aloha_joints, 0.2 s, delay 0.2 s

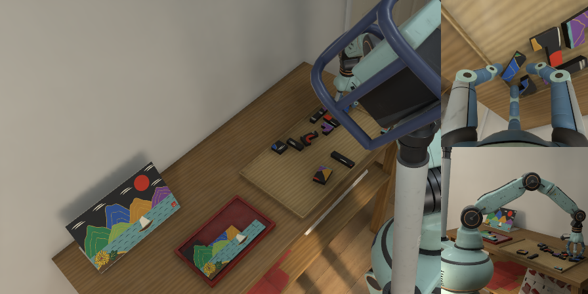R joints 37 48 76 6 50 -69, 468 -364 45, 0 0 -100, 88 47 0, 47, tips 0 -32 147, 27 16 147, -27 16 146. Torso joints 278. Base. Camera -226 748 1221, 56 -40 -73, -69 -71 -13
[0.641, 0.837, 1.331, 0.108, 0.871, -1.200, 0.33, 0.000, -0.032, 0.147, 0.027, 0.016, 0.147, -0.027, 0.016, 0.146, 0.278, 0.000, 0.000, 0.000]

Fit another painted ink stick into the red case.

[0.640, 0.841, 1.334, 0.107, 0.861, -1.198, 0.33, 0.000, -0.032, 0.147, 0.027, 0.016, 0.147, -0.027, 0.016, 0.147, 0.278, 0.000, 0.000, 0.000]
